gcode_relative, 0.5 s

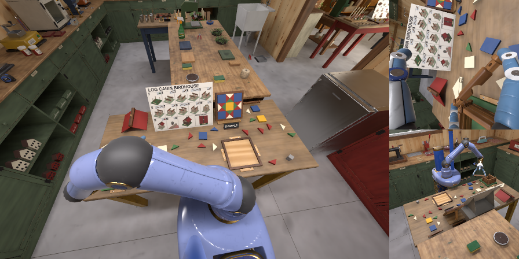R 309 357 191, 66 -54 -52, -39 34 -86, 142, tips 0 -91 141, 80 45 141, -81 47 140. Base. Head -8 55. Camera 11 142 769, 57 -8 -82, -14 -99 0

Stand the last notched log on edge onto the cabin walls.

G91 G1 X-34.1 Y130.5 Z2.1 A-18.0 B-21.9 C31.0 S142.1
M100 (index) -1.2 0.5 0.9
M100 (middle) 2.2 -1.4 0.6
